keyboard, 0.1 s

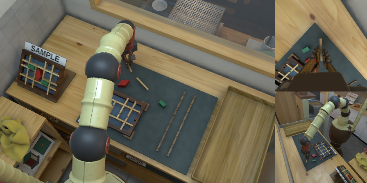R -70 1264 806, -1 100 0, 92 1 38, 7. Camera 1352, -1 89 45, 100 2 0

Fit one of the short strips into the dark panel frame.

> r5 s21 e9 j1 x7
